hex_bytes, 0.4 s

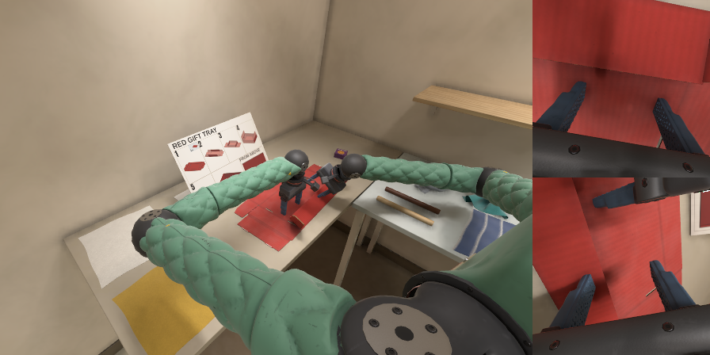R 223 648 850, -48 78 39, -61 -62 49, 66. L 120 686 774, 0 100 0, -68 0 -73, 80. Base. Camera 701, 2 58 82, 100 -3 0

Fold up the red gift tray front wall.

80080080080080080066680080080080080080045D800800800
